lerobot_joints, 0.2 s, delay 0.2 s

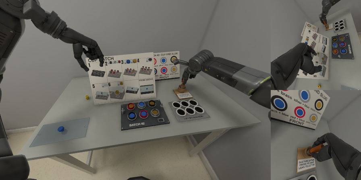R joints 105 18 -94 57 -112 66 -129, 726 -126 90, 1 0 -100, 100 -10 1, 14, tips 15 31 124, 23 59 126, 6 60 126, -10 41 57, -22 41 52. L joints 123 68 -70 103 107 -92 7, 439 301 301, 0 -1 -100, -82 57 0, 28, tips 15 -17 124, 15 -77 126, 6 -43 74, -10 -40 66, -21 -39 60. Torso joints 189. Base. Camera 158 28 461, 72 25 -65, 29 -96 -4
{"right_j1.pos": 105.3, "right_j2.pos": 18.2, "right_j3.pos": -94.2, "right_j4.pos": 57.4, "right_j5.pos": -111.8, "right_j6.pos": 65.7, "right_j7.pos": -129.4, "right_grip.pos": 14, "right_thumb_x.pos": 15.3, "right_thumb_y.pos": 30.8, "right_thumb_z.pos": 124.3, "right_index_x.pos": 23.3, "right_index_y.pos": 59.4, "right_index_z.pos": 125.5, "right_middle_x.pos": 6.0, "right_middle_y.pos": 59.6, "right_middle_z.pos": 125.6, "right_ring_x.pos": -9.7, "right_ring_y.pos": 41.2, "right_ring_z.pos": 56.9, "right_little_x.pos": -21.6, "right_little_y.pos": 40.9, "right_little_z.pos": 52.1, "left_j1.pos": 122.7, "left_j2.pos": 68.1, "left_j3.pos": -69.6, "left_j4.pos": 102.5, "left_j5.pos": 106.6, "left_j6.pos": -91.6, "left_j7.pos": 7.3, "left_grip.pos": 29, "left_thumb_x.pos": 14.9, "left_thumb_y.pos": -16.8, "left_thumb_z.pos": 124.3, "left_index_x.pos": 15.1, "left_index_y.pos": -76.6, "left_index_z.pos": 125.8, "left_middle_x.pos": 6.5, "left_middle_y.pos": -43.2, "left_middle_z.pos": 74.2, "left_ring_x.pos": -9.8, "left_ring_y.pos": -40.3, "left_ring_z.pos": 65.9, "left_little_x.pos": -21.1, "left_little_y.pos": -38.9, "left_little_z.pos": 59.7, "t1.pos": 189.3, "forward.pos": 0.0, "left.pos": 0.0, "turn_left.pos": 0.0}

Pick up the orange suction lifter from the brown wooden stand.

{"right_j1.pos": 109.8, "right_j2.pos": 26.0, "right_j3.pos": -92.4, "right_j4.pos": 74.9, "right_j5.pos": -109.6, "right_j6.pos": 69.8, "right_j7.pos": -129.1, "right_grip.pos": 0, "right_thumb_x.pos": 16.8, "right_thumb_y.pos": 51.8, "right_thumb_z.pos": 117.2, "right_index_x.pos": 22.4, "right_index_y.pos": 49.4, "right_index_z.pos": 121.5, "right_middle_x.pos": 6.0, "right_middle_y.pos": 49.1, "right_middle_z.pos": 120.6, "right_ring_x.pos": -10.7, "right_ring_y.pos": 42.7, "right_ring_z.pos": 55.5, "right_little_x.pos": -21.6, "right_little_y.pos": 41.9, "right_little_z.pos": 51.1, "left_j1.pos": 122.7, "left_j2.pos": 68.1, "left_j3.pos": -69.6, "left_j4.pos": 102.5, "left_j5.pos": 106.6, "left_j6.pos": -91.6, "left_j7.pos": 7.3, "left_grip.pos": 29, "left_thumb_x.pos": 14.9, "left_thumb_y.pos": -17.1, "left_thumb_z.pos": 124.3, "left_index_x.pos": 15.0, "left_index_y.pos": -76.5, "left_index_z.pos": 125.8, "left_middle_x.pos": 6.5, "left_middle_y.pos": -43.2, "left_middle_z.pos": 74.4, "left_ring_x.pos": -9.8, "left_ring_y.pos": -40.4, "left_ring_z.pos": 65.7, "left_little_x.pos": -20.9, "left_little_y.pos": -38.8, "left_little_z.pos": 59.7, "t1.pos": 189.3, "forward.pos": 0.1, "left.pos": 0.0, "turn_left.pos": 0.0}
